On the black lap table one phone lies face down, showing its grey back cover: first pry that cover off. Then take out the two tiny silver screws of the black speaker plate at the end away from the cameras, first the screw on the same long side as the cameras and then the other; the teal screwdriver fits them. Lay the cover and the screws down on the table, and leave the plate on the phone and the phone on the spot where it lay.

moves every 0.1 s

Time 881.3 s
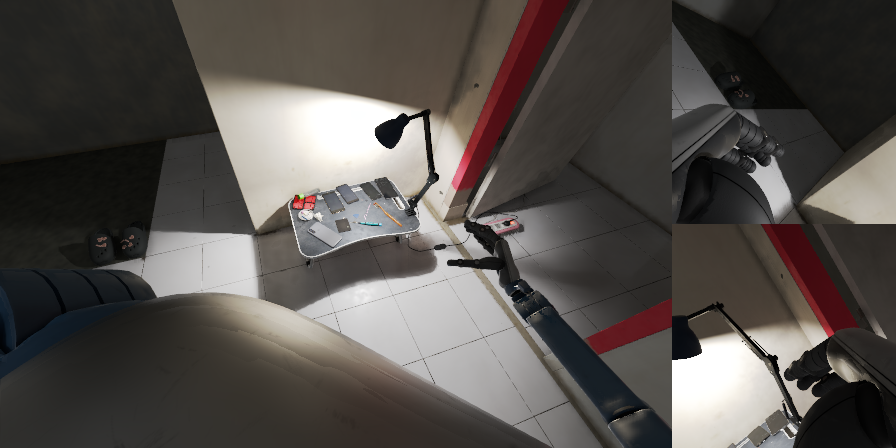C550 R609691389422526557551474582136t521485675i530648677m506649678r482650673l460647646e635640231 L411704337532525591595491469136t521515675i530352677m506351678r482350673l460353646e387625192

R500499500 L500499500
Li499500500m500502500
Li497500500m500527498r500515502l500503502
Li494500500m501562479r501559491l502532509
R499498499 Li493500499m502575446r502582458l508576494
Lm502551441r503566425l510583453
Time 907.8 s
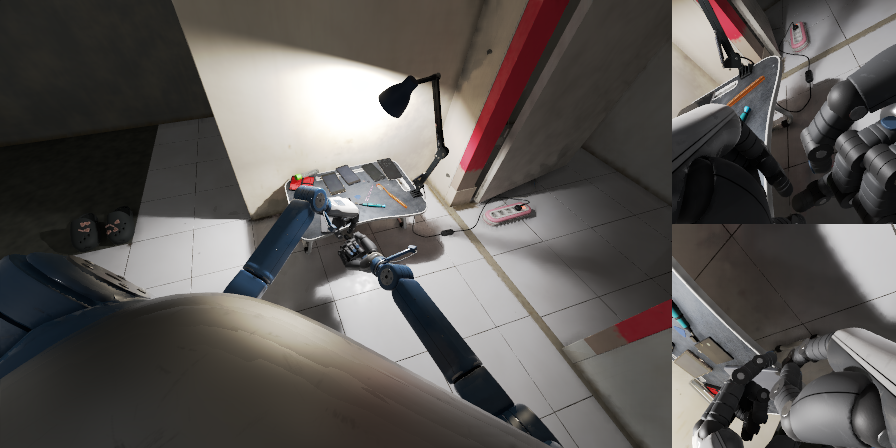C550 R509688407445474579486597521000t546611635i540656672m507557591r486554583l469553578e581652249 L507708418500600500418500443009t521455676i522410678m509439605r486443594l469445585e429656308

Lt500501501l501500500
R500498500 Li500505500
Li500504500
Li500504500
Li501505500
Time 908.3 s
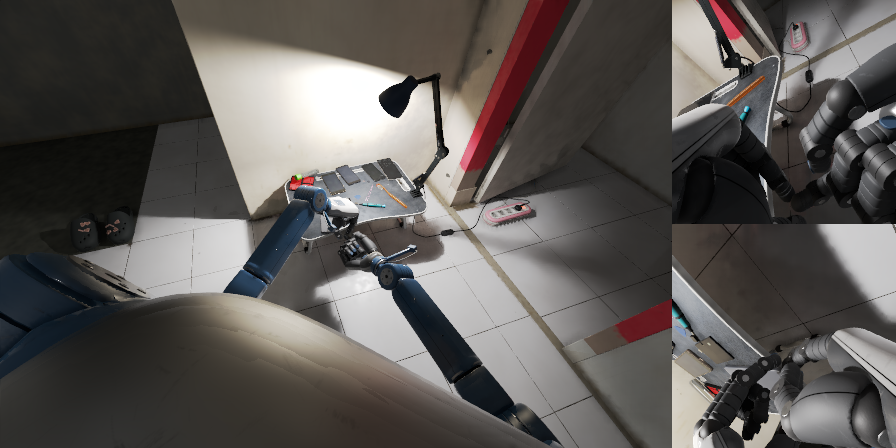C550 R509688407445474579486597521000t546611635i540656672m507557591r486554583l469553578e581652250 L507708418500600500418500443006t521456677i522417678m509439605r486443594l470445585e429656308

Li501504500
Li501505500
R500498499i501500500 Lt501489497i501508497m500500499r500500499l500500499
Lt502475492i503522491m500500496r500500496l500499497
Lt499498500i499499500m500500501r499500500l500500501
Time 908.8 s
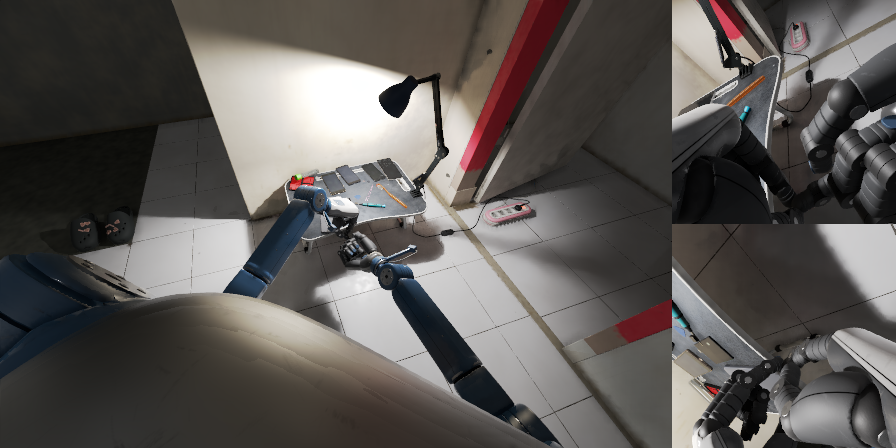C550 R509688407445475579486597521000t546611634i540656673m507557591r486554583l469553578e581652249 L507708418500600500418500443000t521447675i524425677m509438603r486443592l470444583e429656309

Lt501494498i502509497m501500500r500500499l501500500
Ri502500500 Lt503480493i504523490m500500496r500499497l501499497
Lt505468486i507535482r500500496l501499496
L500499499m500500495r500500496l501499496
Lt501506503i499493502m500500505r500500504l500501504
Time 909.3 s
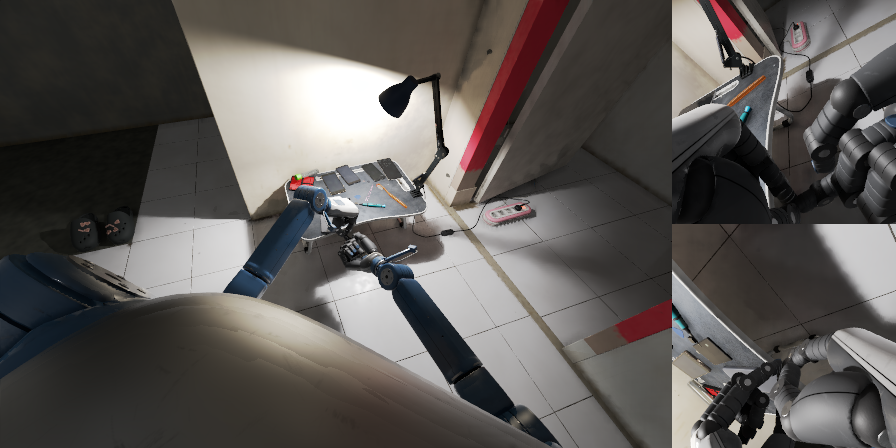C550 R509689407445475580486597520000t546611635i540655673m507557591r486554583l469553578e581653249 L507708418500600500418500443000t520442673i524428676m509438599r486443588l470443579e429656309

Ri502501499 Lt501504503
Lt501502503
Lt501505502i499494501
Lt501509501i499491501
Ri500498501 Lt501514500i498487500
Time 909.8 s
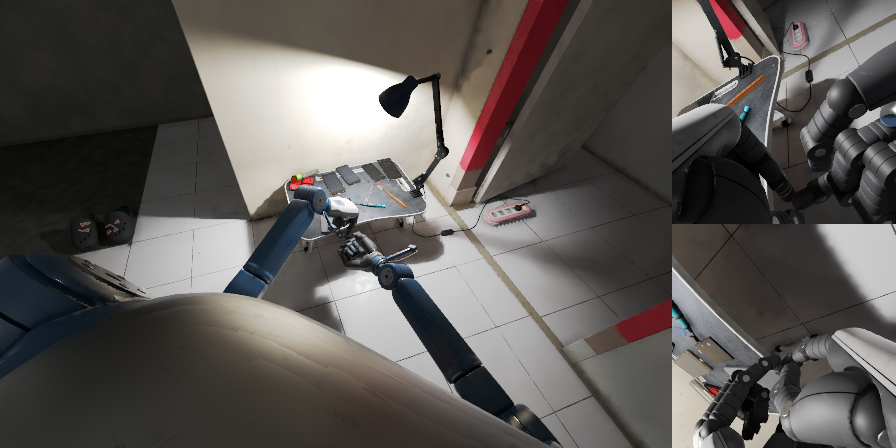C550 R509688407445475579486597521000t546611635i542657672m507557591r486554583l469553578e581652249 L507708418500600500418500443005t521452677i522415678m509438605r486443593l470445584e429656309

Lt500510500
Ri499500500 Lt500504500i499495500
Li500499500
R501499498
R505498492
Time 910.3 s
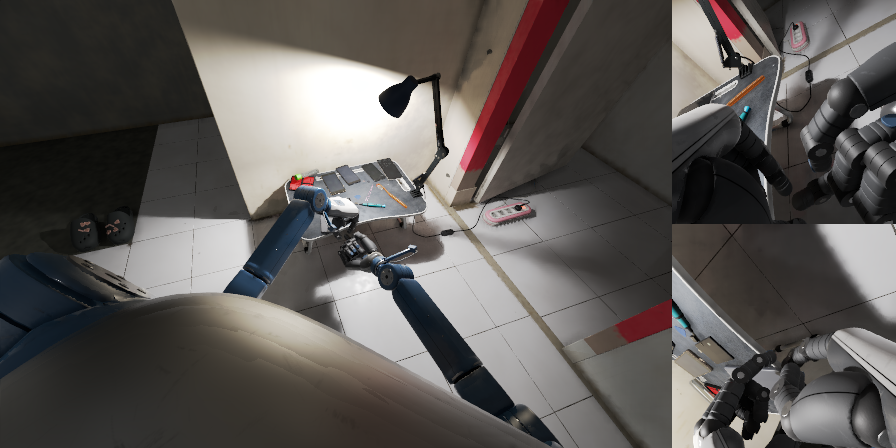C550 R509688407445474579486597521000t546611635i541656672m507557591r486554583l469553578e582652249 L507708418500600500418500443014t521459677i522409678m509438605r486443593l470445584e429656308

R509497486 L499494500
R512498483 L498479503
R511497483 L496467509500502500500
R511497483 L493471521500507500500
R511498484 L490484532500511500500
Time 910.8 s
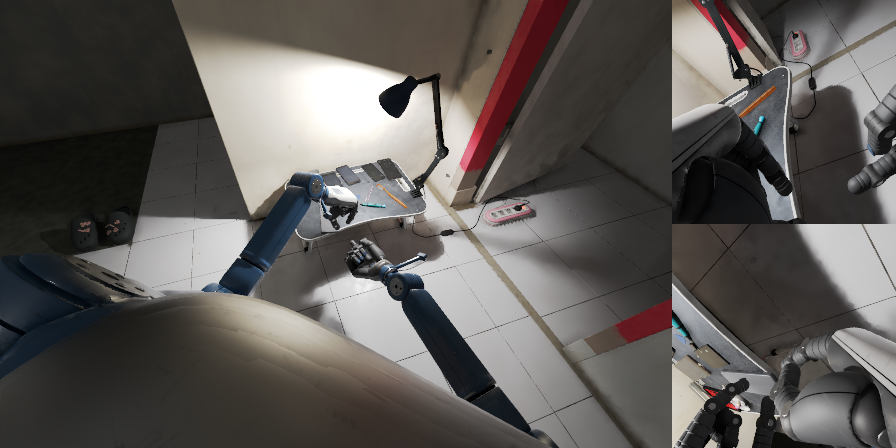C549 R515688398445475580486597521000t546611635i541656672m507557591r486554583l469553578e586655240 L505698425500600500414500449014t521459677i522409678m509438605r486443593l470445584e427653315

R511498484e515500487 L487494539500513500500
R511497485 L487498541500513500500
R508498488 L487498541500513500500
R505498492 L487499541501513500500
R502497496 L487499541501513499500
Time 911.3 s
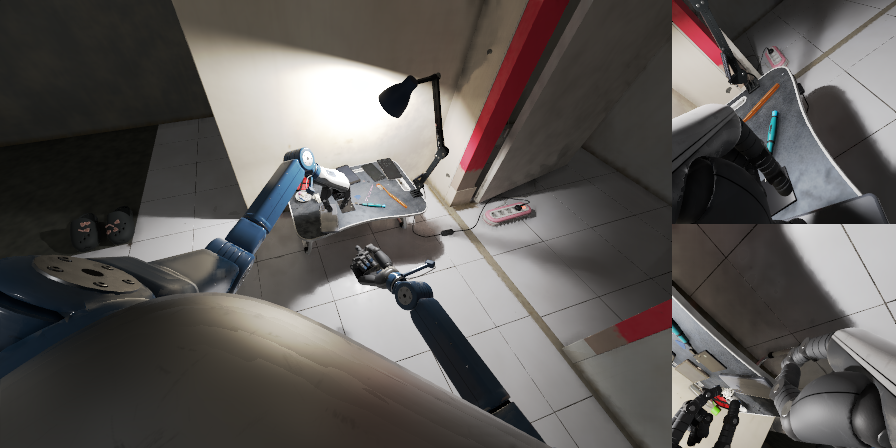C550 R519687392445475580486597521000t546611635i541656672m507557591r486554583l469553578e591656233 L498698446500600499404499472014t521459677i522409678m509438605r486443593l470445584e430638338

L487499540501513500500
L489498534501511500500
L491498528502509500500
L492498525502508500500
L494497521501506501500
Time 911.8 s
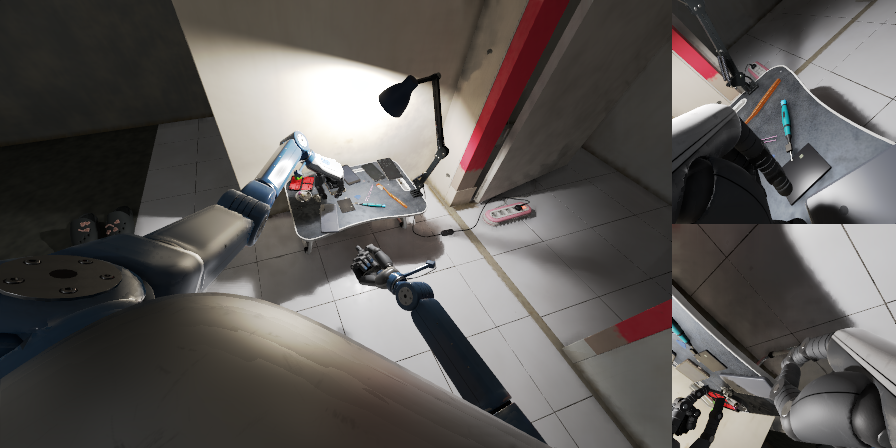C550 R519691391445474579486597521000t546611634i541656672m507557591r486554583l469553578e591660233 L492703463501600499400501491014t521459677i522409678m509438605r486443593l470445584e441622358

L496497517501505501500
L497497509
hold
L499499498501500501500
hold
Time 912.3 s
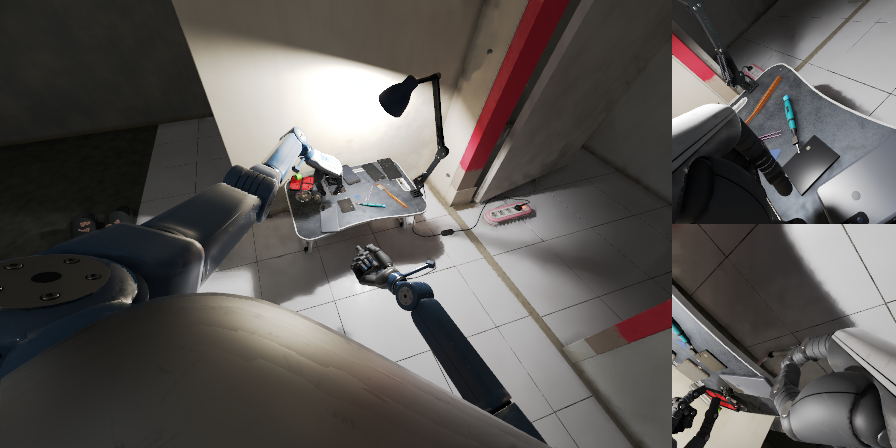C550 R519691391445474579486597521000t546611635i541656672m507557591r486554583l469553578e591660233 L491703466500600500400500494014t521459677i522409678m509438605r486443593l470445584e447610366

R500499499
Lt500497500i499500500
L498500496503500500500t500497499i500501500
L496503493507500501500t501490497i501509498m500500498r500500498l500500499
L495507490508499501500t500499500i500502500m500500501r500500501l501500500
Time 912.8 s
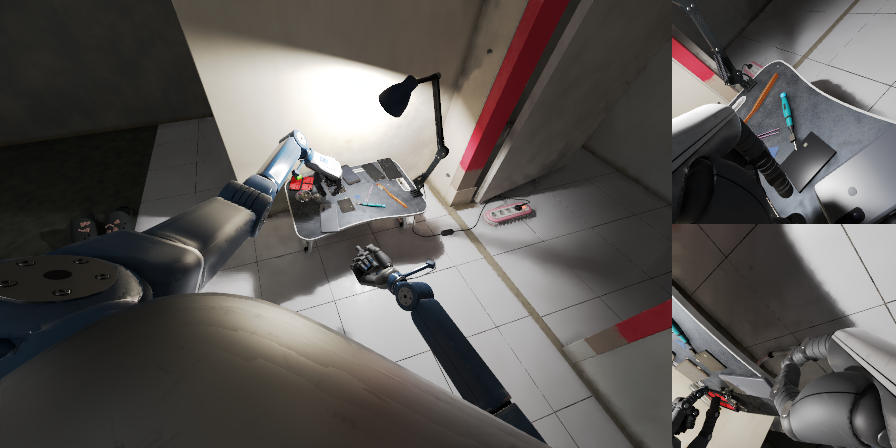C550 R519692391445474579486597521000t546611634i541656672m507557591r486554583l469553578e591660233 L490704465499600506400499494005t522452675i522414677m509438604r486443593l470445584e442617361

L497508492510499500500t500497499i500503499m500499500r500501500
L499510495511500500500t500489497i501510497m500500496r500500497l500499497
L500512496507500500500t500501500i500499500m500500501r500500501l500500501
L500511498t500498500i500503500m500500499r500500499l500500499
L500509499t500509503i499493503m500500503r500500502l500500502
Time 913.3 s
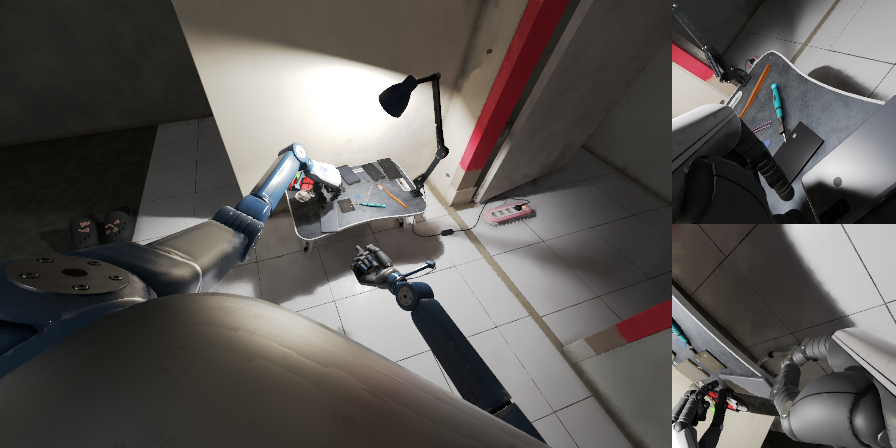C550 R519692391445474579486597521000t546611634i541656672m507557591r486554583l469553578e591660233 L489710464499598517400500493001t522449675i523417677m509438604r486443592l470444583e436630352

L500507499t499506502l500500501
L501503497i499496501
L500499496
L499498493501499500500
L498498489500497500500
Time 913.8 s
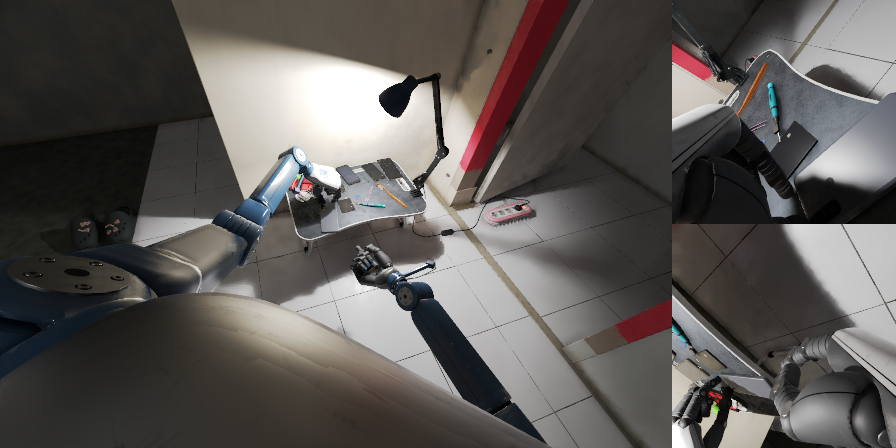C550 R519692391445474579486597521000t546611635i541656672m507557591r486554583l469553578e591660233 L489712462498598518400500492009t521455677i522412678m509438606r486443594l470444585e435631350

L498499487500496500500
L498499488500496500500t501500500i500499500
L498500489500496500500
L498499489500496500500
L498499489500496500500
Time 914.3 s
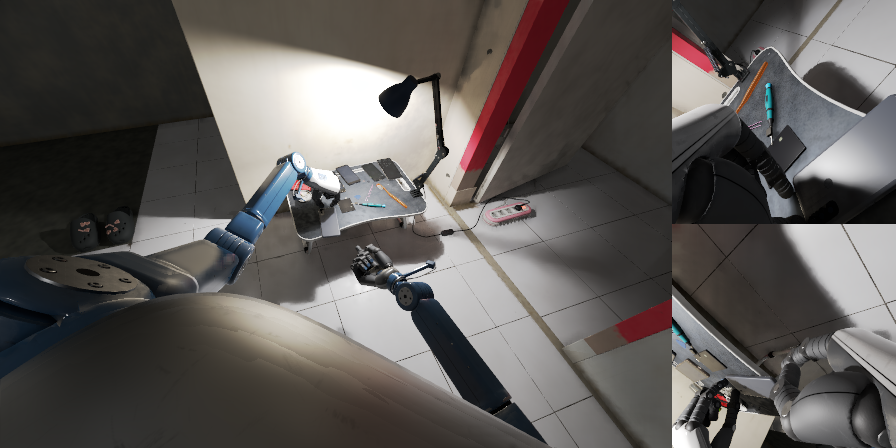C550 R519687392445474579486597521000t546611634i541656672m507557591r486554583l469553578e591655233 L489707457497598518401500485009t521455677i522412678m509438606r486443594l470444585e430634343

L499499489500496500500
L499499489500496500500
L499499489500497500500
L499499489500497500500
L499499489500496500500
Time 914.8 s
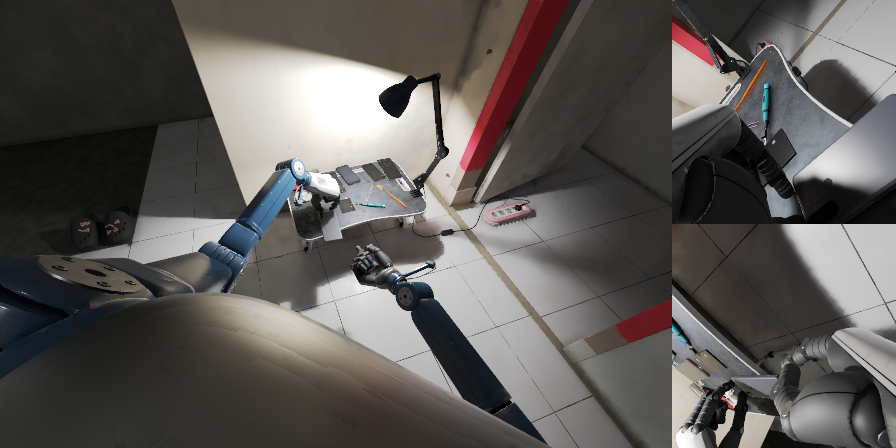C550 R519687392445474579486597521000t546611635i541656672m507557591r486554583l469553578e591655233 L488708451496598518402500478009t521455677i522412678m509438606r486443594l470444585e426639336

L499499489500496500500
L499499490499496499500
L500499493
L500499497500499500500
Lt502501500
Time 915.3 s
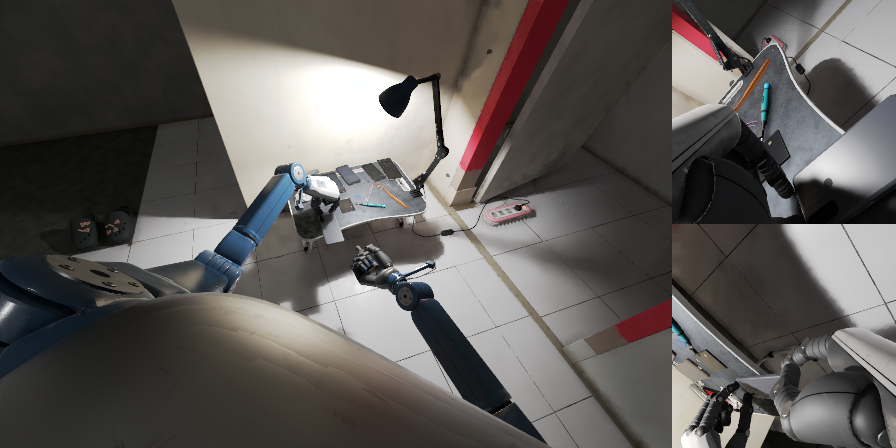C550 R519687392445474579486597521000t546611634i541656672m507557591r486554583l469553578e591655233 L488708448495598517404500473009t521455677i522412678m509438606r486443594l470444585e423642332

hold
hold
L500498502
L499496503t501501500
L500485500
L501474494499500500500t499500500
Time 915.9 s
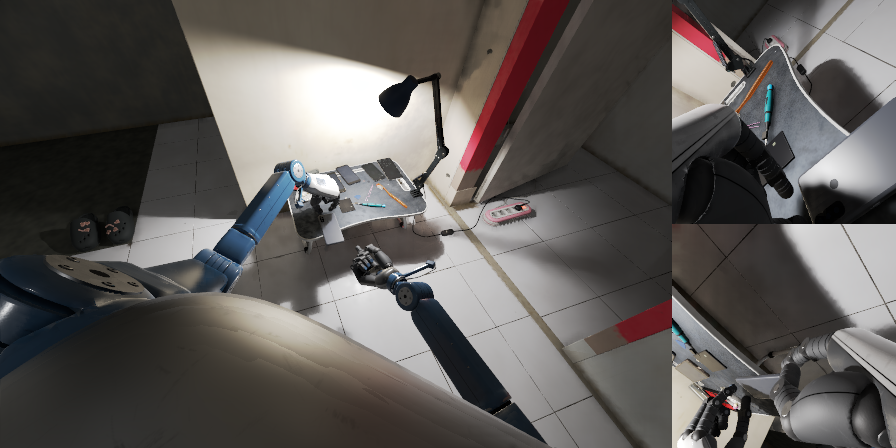C550 R519692391445474579486597521000t546611634i541656672m507557591r486554583l469553578e591660233 L487708448495598517404500473010t522457677i522412678m509438606r486443594l470444585e423646331

L503477483497501500500t499499500e496503494
L506490473496501499500
L508500466495501499500
L507500466494501499500
L508500466494501498500
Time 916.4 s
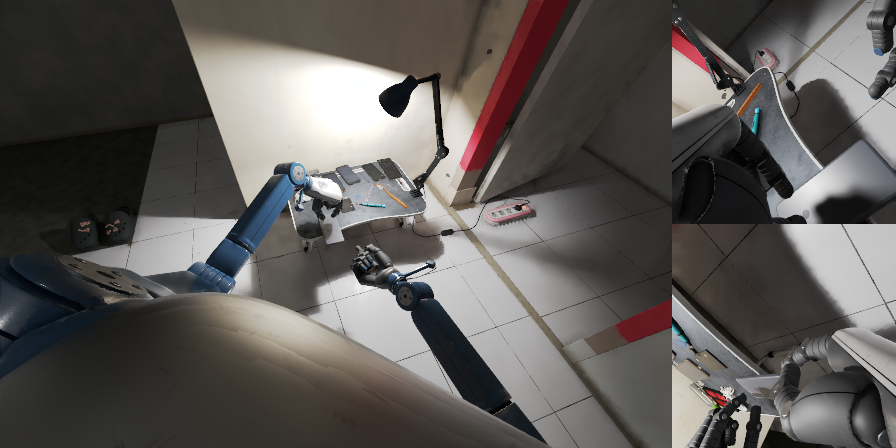C550 R519687392445474579486597521000t546611635i541656672m507557591r486554583l469553578e591655233 L491700433497599510403500475009t522456677i522412678m509438606r486443594l470444585e419645325

L508501465494501498500
L508501465494501499500
L507501466494501499500
L506501473495500499500
L504501481496500499500
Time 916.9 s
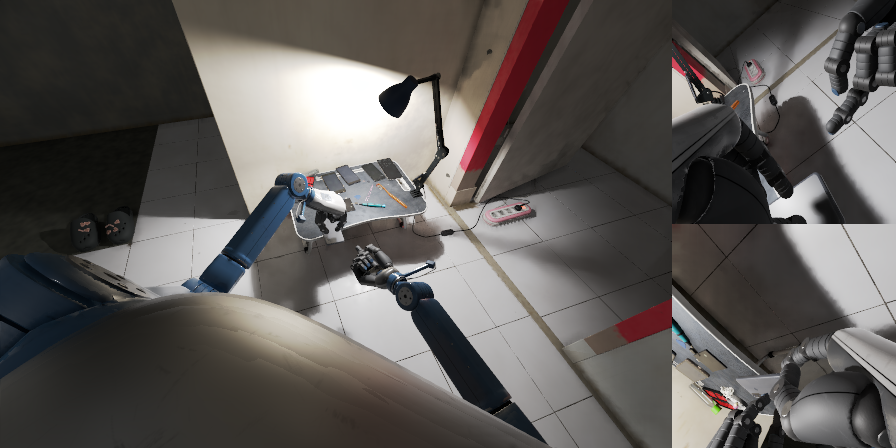C549 R519687392445474579486597521000t546611635i541656672m507557591r486554583l469553578e591655233 L495701416499600502403500475009t522456677i522412678m509438606r486443594l470444585e416649316

L502500490
hold
hold
L501498500499500500500
Lt500505501i500492502m499500504
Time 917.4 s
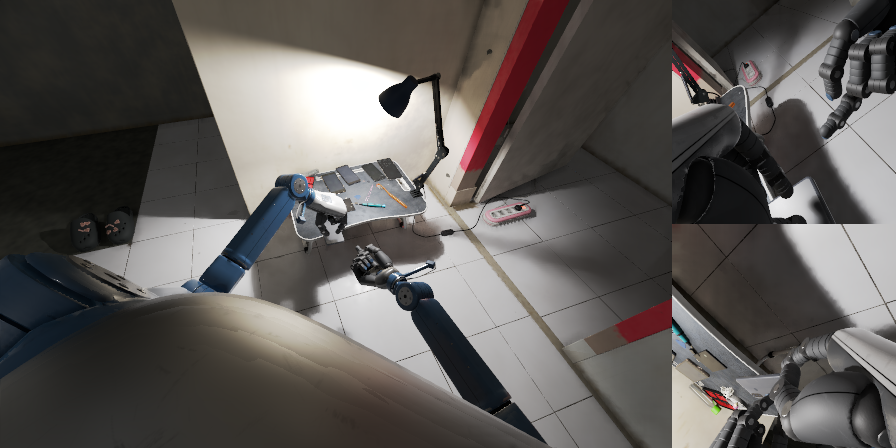C549 R519687392445474579486597521000t546611634i541656672m507557591r486554583l469553578e591655233 L495701415500600500403500476010t522456677i522411678m509438606r486443594l470444585e415650315

Lt499522504i501476504m498496526
L500499499t499543502i504458502m498467557
Lt500547498i508460499m498433562
Lt501536495i505469496m502423538
Li507483496m502454510
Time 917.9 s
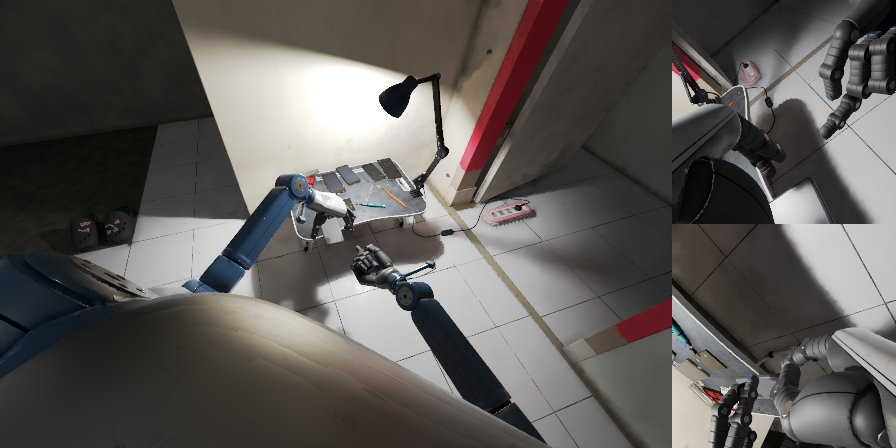C549 R519687392445474579486597521000t546611635i541656672m507557591r486554583l469553578e591655233 L495701415500600500403500476121t521509677i529360679m507373679r486443594l470444585e416650316

Lm502478499
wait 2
Lm500499500
hold
Li500499500
hold
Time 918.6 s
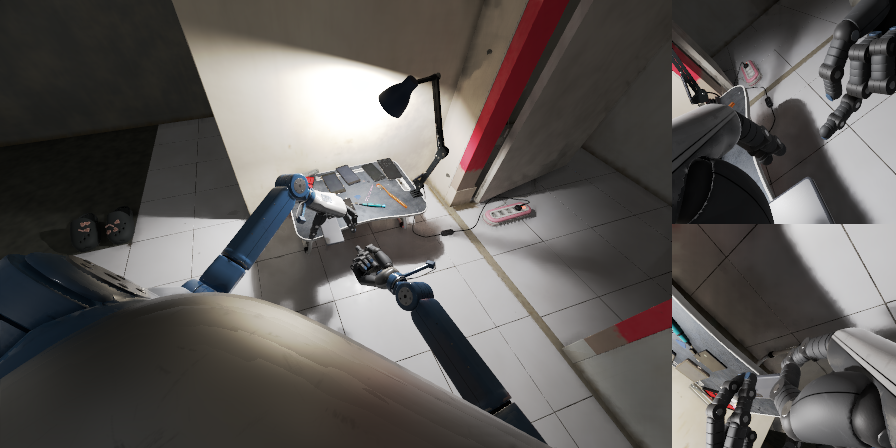C549 R519687392445474579486597521000t546611635i541656672m507557591r486554583l469553578e591655233 L495701415500600500403500476136t521516675i533352677m509351678r486443594l470444585e416650316

hold
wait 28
L500500499t500493501i500505501m500503500
L500502499500499500500t500490501i500508501m500506500
L500503500t500489501i500510500m500509500
L501502500501499500500t500490500i500509500m500510500
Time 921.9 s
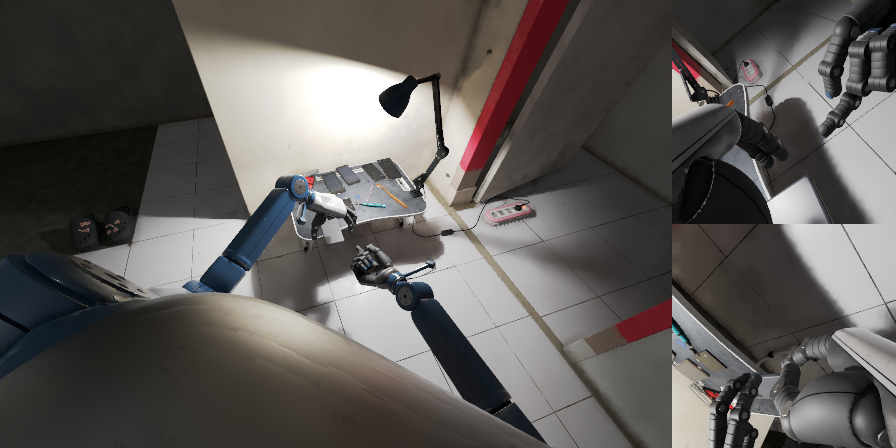C549 R519687392445474579486597521000t546611635i541656672m507557591r486554583l469553578e591655233 L495702415500600500403500475121t522504677i533363678m509359678r486443594l470444585e416650315

L501502500t500490500i500509500m500510500
L500503499t500495500i500510500m500510500
L500503499t500495500i500505500m500505500
L500503499t500496500i500504500m500505500
L500502500m500502500
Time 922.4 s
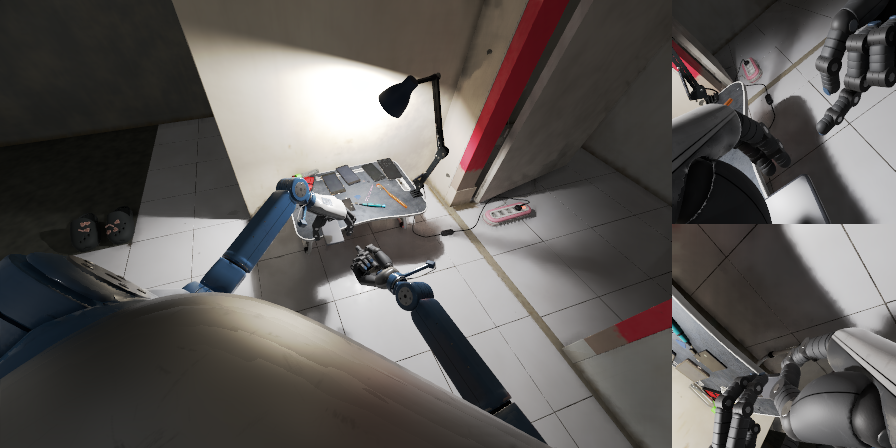C549 R519687392445474579486597521000t546611635i541656672m507557591r486554583l469553578e591655233 L495705415500600500403500474100t522494676i533373678m509371678r486443594l470444585e416650314

L500502500t500487500i500508500m500507500r500500497l501500498
L501502499t500499500i500501500m500502500r499500500l501500500
L501503499m500501500r500500501
L501503500l500500501
L500502500
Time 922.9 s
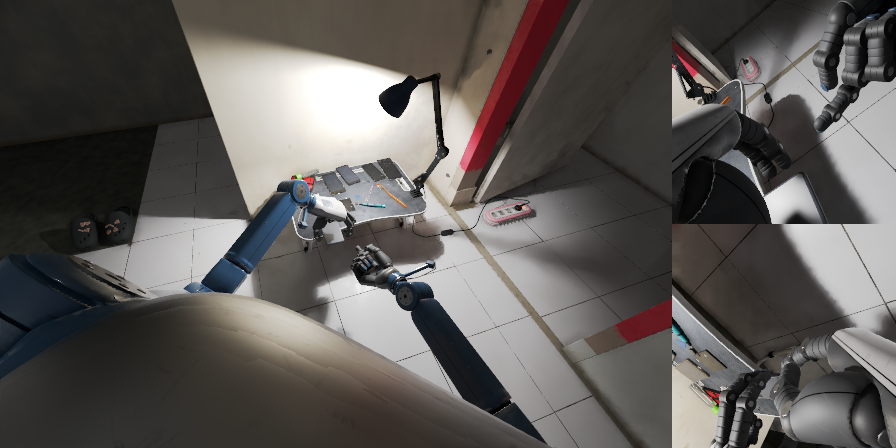C549 R519687392445474579486597521000t546611634i541656672m507557591r486554583l469553578e591655233 L496707415500600500403500474096t522492676i533375678m509374678r486443594l470445585e417651314

L500502500
L500503499
L501503499
L501502499
L501502500
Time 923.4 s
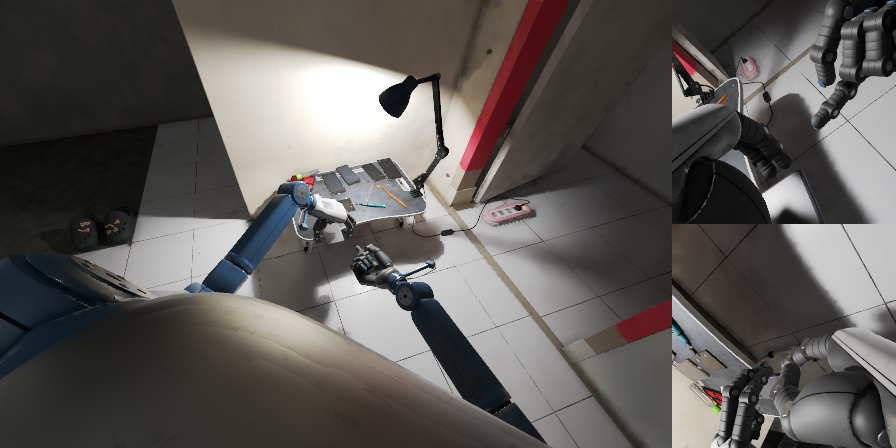C549 R519687392445474579486597521000t546611635i541656672m507557591r486554583l469553578e591655233 L496709415500600500403500474096t522492676i533375678m509374678r486443594l470445585e417651314

L500502500
hold
L500499499
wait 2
Lt500497500i500502500m500502500
Lt500494500i500505500m500505500
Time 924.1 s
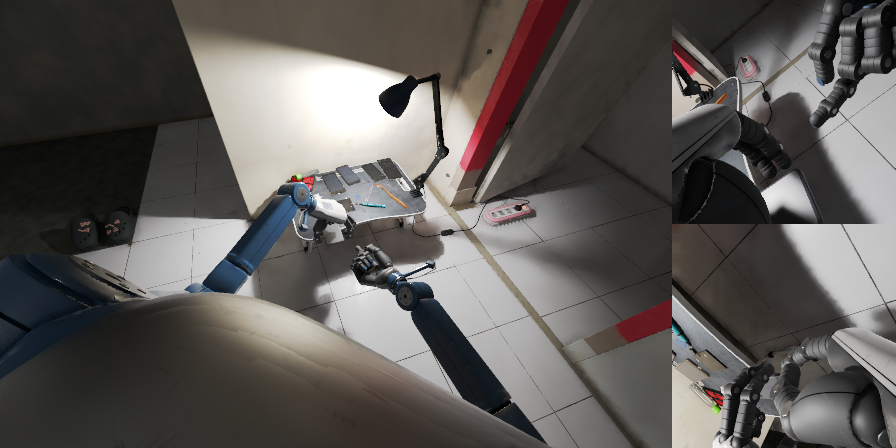C549 R519687392445474579486597521000t546611635i541656672m507557591r486554583l469553578e591655233 L496710415500600500403500474093t522491676i533376678m509376678r486443594l470445585e417651314

hold
Lt500495500i500505500m500505500
Lt500495500i500505500m500505500
Li500505500m500505500
Lt499496500i500505500m500505500
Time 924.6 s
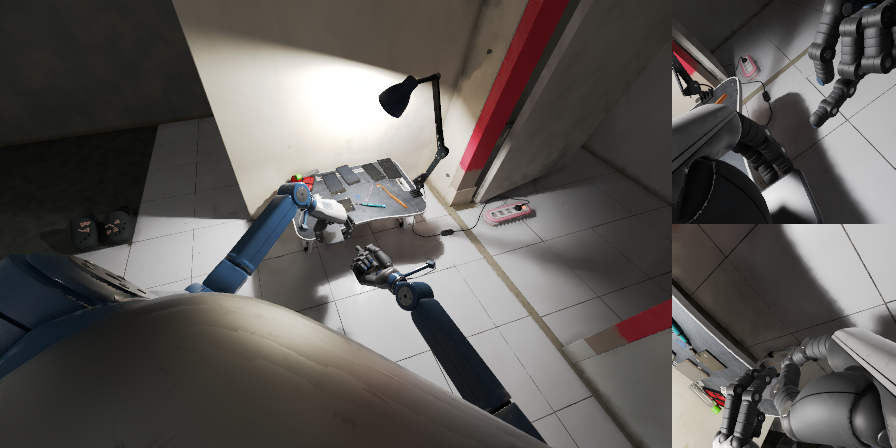C549 R519687392445474579486597521000t546611634i541656672m507557591r486554583l469553578e591655233 L496710415500600500403500474077t522483676i533385678m508384678r486443594l470445585e417651314

Lt499496500i500505500m500505500
Lt500496500i500505500m500505500
Lt501494500i500503500m500502500
Lt502478497i499509499m500509498r500499497l500499497
Lt503464493i499516497m500515496r500500496l501500496
Lt503460491i499519497m500518495r500500496l501499496
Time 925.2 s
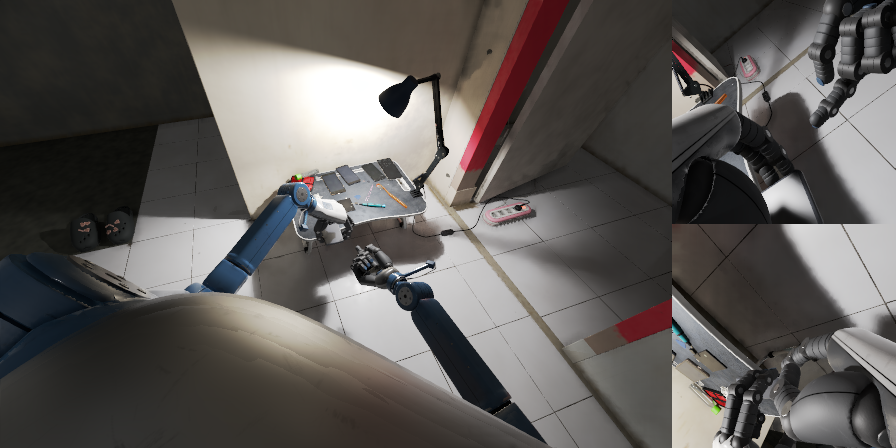C549 R519687392445474579486597521000t546611634i541656672m507557591r486554583l469553578e591655233 L496710415500600500403500474070t522479676i533388678m509387678r486442591l470444582e417651314

Lt503459491i498522497m500521495r500500496l501499496
Lr500500496
Lr500499496l500499497
Lr500499496l500499497
hold
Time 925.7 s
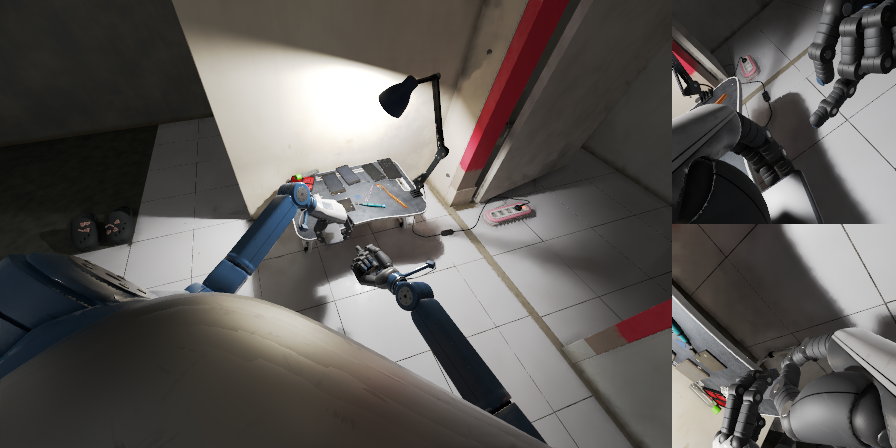C549 R519687392445474579486597521000t546611634i541656672m507557591r486554583l469553578e591655233 L496710415500600500403500474070t522479677i533388678m509388678r486442585l470442576e417651314

Lr499499496l500499497
hold
L500496500498500499500e506500502
L500494500497500499500m499520495r500498498l500499498
L500492501497500499500
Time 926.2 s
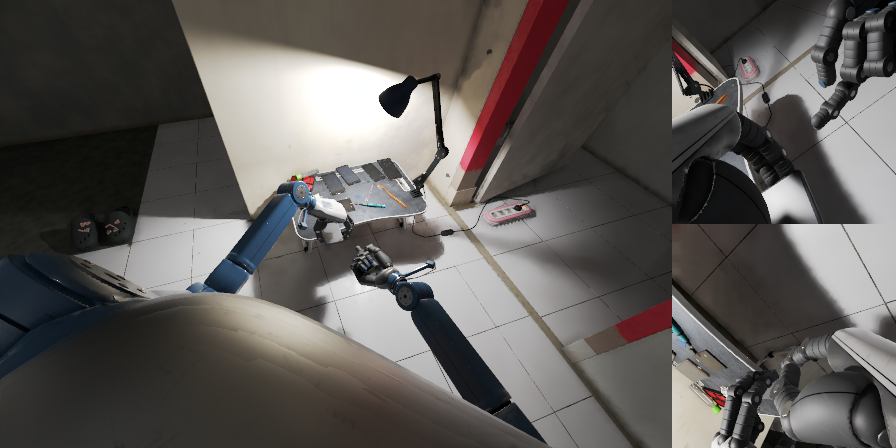C549 R519687392445474579486597521000t546611634i541656672m507557591r486554583l469553578e591655233 L496709415501600498403500474070t522479677i533389678m509388678r486441580l469441573e418651314

L500492501497500499500
hold
L500497499499500500500
hold
hold
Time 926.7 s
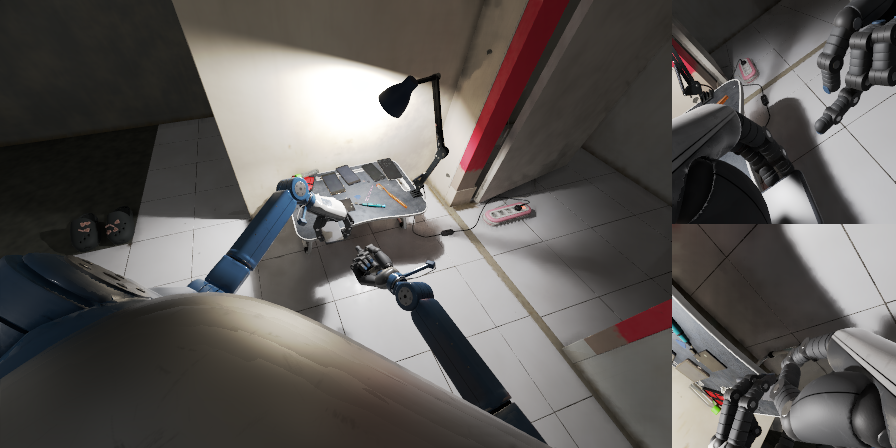C549 R519687392445474579486597521000t546611635i541656672m507557591r486554583l469553578e591655233 L496707415502600494403500474070t522479677i533388678m509388678r486440579l469440572e419650316

hold
R501498501500499500500 L502498501501497500500
R502498502500498500500 L504498503501494500500
R504498504500497500500 L505499505500491500500
R505498505500496500500 L506499507500489500500
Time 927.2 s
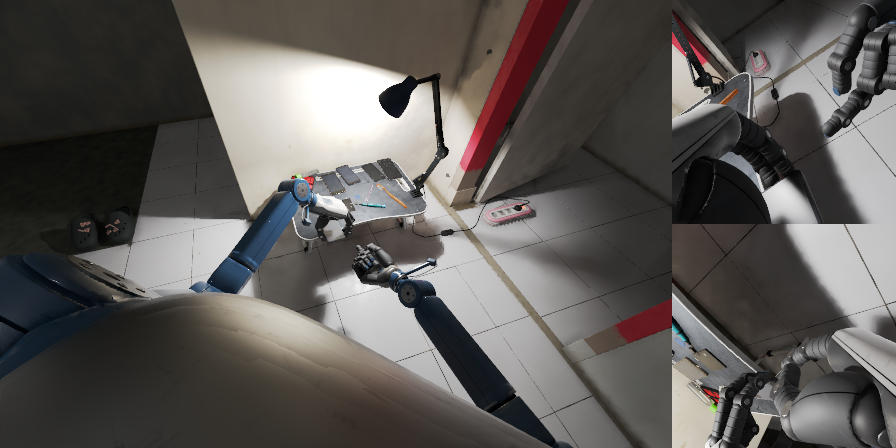C549 R520687393443474578485597521000t546611635i541656672m507557591r486554583l469553578e594654236 L498708416502600494407500464070t522479677i533388678m509388678r486440579l469440572e420651315

R506497507501496500500e522484520 L506498509501488500500
R506498507500495500500 L506497509501488500500
R505499507500495500500 L507498508501488500500
R503498508500495499500 L506498508501488501500
R501498508500495499500e503492516 L506498509501487501500
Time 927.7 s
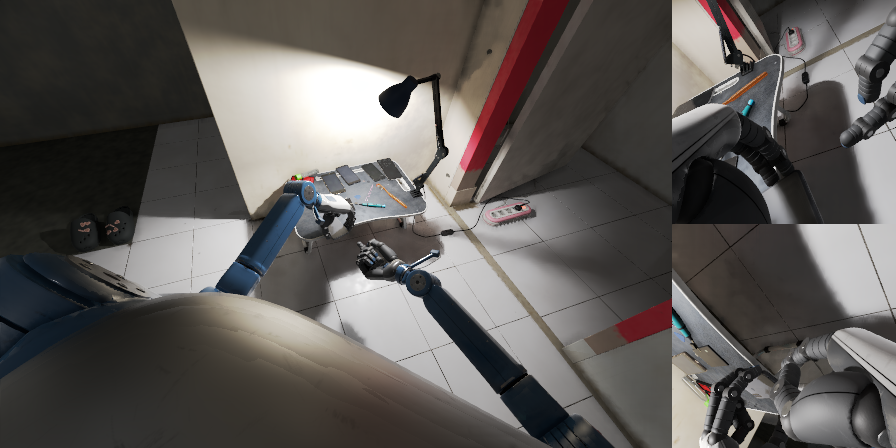C550 R522687397436474573483597520000t546611635i541656672m507557591r486554583l469553578e602647244 L501707421503600495417500444070t522479677i533388678m509388678r486440579l469440572e425653313

R501497510500496500500e500493516 L506497509501487500500
R500498511500496500500 L506498509501488500500
R498497512500495500500 L506498509501488500500
R498499512500496500500 L506498509501489500500
R496499513500496499500 L505498508501490501500
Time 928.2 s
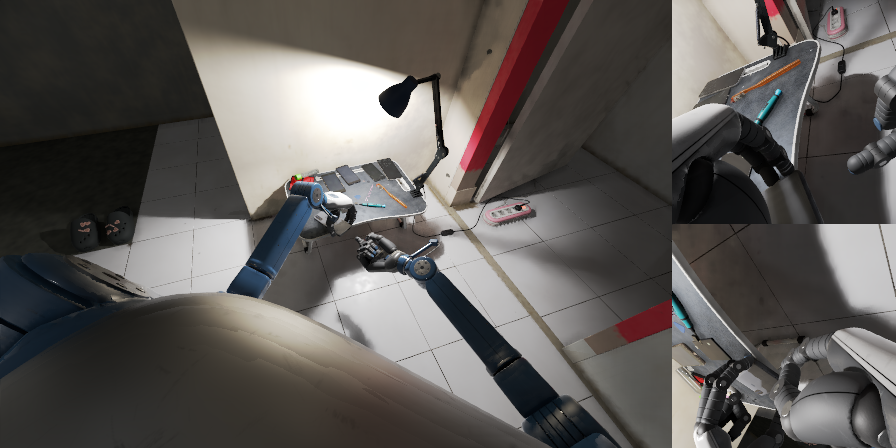C550 R521687403431474567481596519000t546611634i541656672m507557591r486554583l469553578e600645252 L504708426505600496431500427070t522479677i533388678m509388678r486440579l469440572e433655311

R495498514500496499500 L504497506501492501500
R494497515500496500500 L502497505501494500500
R495498514499496500500
R495498513499497500500
R496498509500498500500 L501498500501500501500
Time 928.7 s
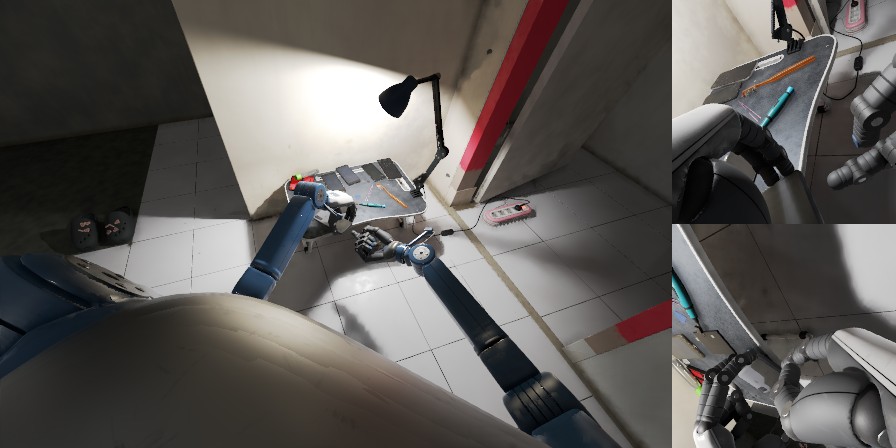C550 R518687410426474562480596517000t546611635i541656672m507557591r486554583l469553578e593643261 L505707428505600496437500422070t522479677i533388678m509388678r486440579l469440572e436656310

R497498506
R499498503500499499500 L500498499
Lt502459490i499521496r499499500
hold
hold
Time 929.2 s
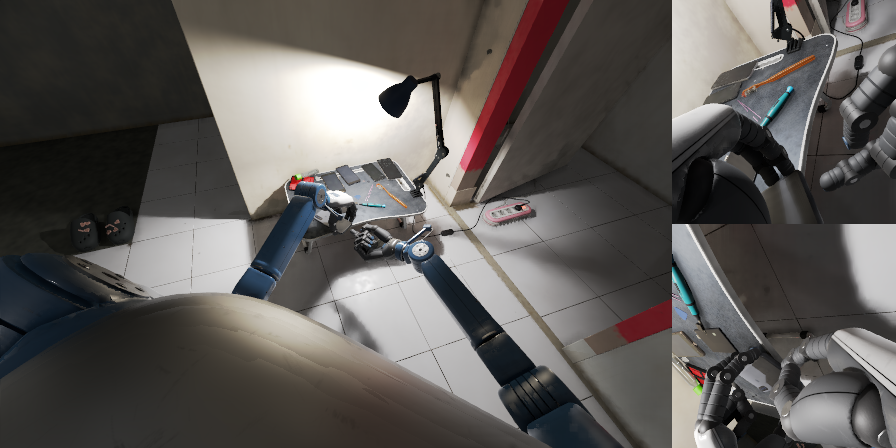C550 R517686412425474561480597517000t546611634i541656672m507557591r486554583l469553578e591642263 L505707428504600497437500422069t521479676i534389678m509388678r485439580l469440572e436656310

hold
R500499500
R498499501
R496498503
R496498503
R496498503
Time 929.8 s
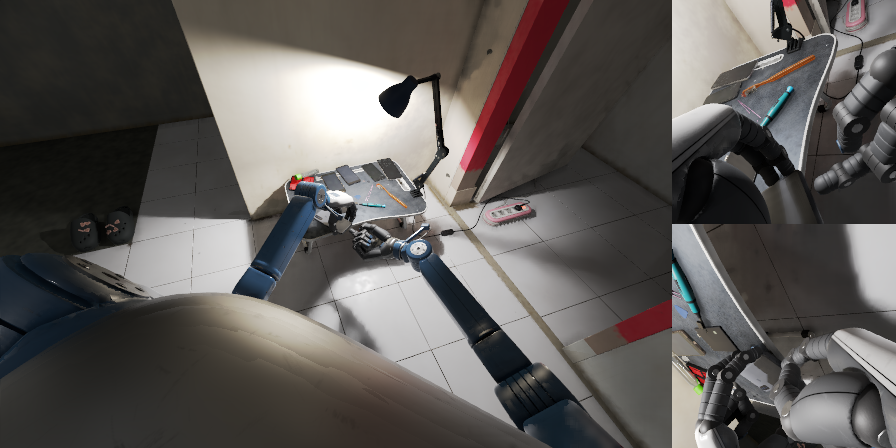C550 R516687413425474561480597517000t546611634i541656672m507557591r486554583l469553578e590641265 L505707428504600497437500422069t521479676i534389678m509388678r485439580l469440572e436656310

R497499502
R497498502
R497499502
R496498502
R497498502
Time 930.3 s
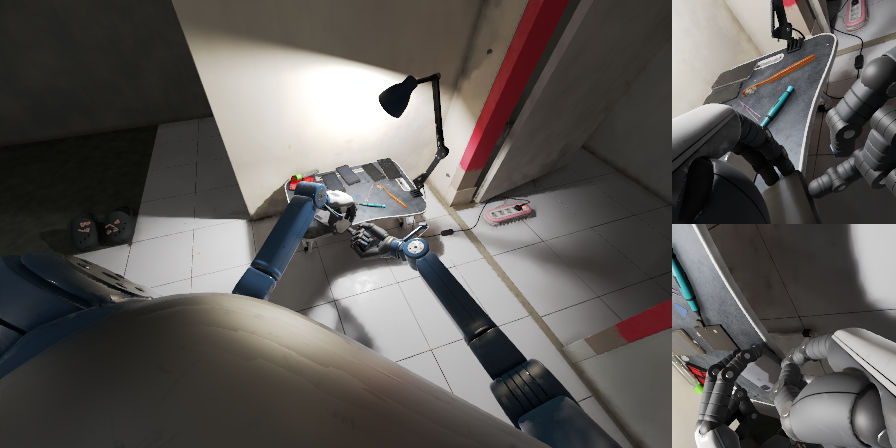C550 R514687414425474561480597516000t546611634i541656672m507557591r486554583l469553578e588641266 L505707428504600497437500422069t520479676i534389678m509388678r485439580l469440572e436656310

R497498502
R501498499i500500501 L500498499
hold
Lt505459491
R499498499
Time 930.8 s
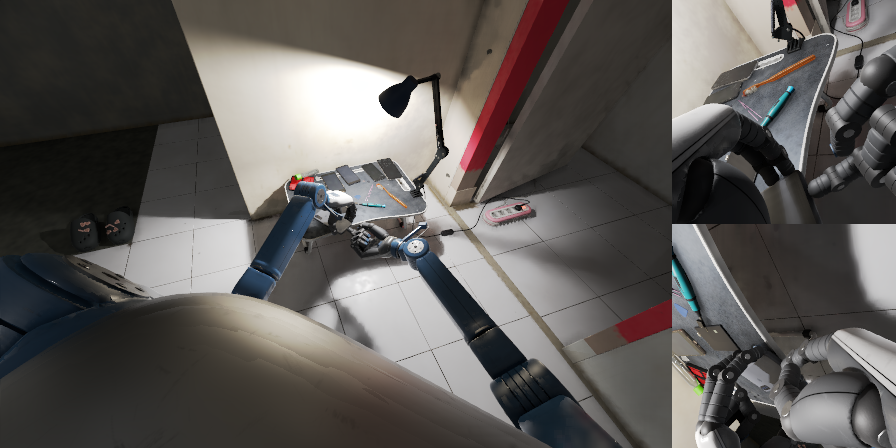C550 R514687414425475561481597516000t546611634i541656673m507557591r486554583l469553578e588641266 L505707428504600497437500422069t520479676i534389678m509388678r485439580l469440572e436656310

Ri500501499
hold
R499498500i500500499
R498498501i500499500
R497498502
R496497503i500499501
